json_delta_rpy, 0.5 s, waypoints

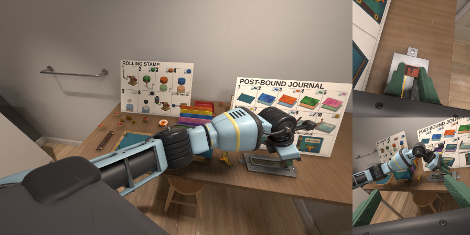R 295 -319 319, 62 73 -28, 71 -68 -21, 110. L 613 -184 47, 20 -54 -82, -93 -36 0, 23. Base. Head 30 40. Camera 188 42 461, 67 38 -64, 50 -87 0

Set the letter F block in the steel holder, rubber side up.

{"right": {"position": {"x": 0.0, "y": 0.1, "z": 0.1}}, "left": {"position": {"x": 1.5, "y": -1.6, "z": -3.0}, "rotation": {"roll": -0.7, "pitch": 0.2, "yaw": 0.0}, "grip": 0.00}, "base": {"forward": -0.1, "left": 0.0, "turn_left": 0.0}, "head": {"pan": -0.1, "tilt": 0.0}}
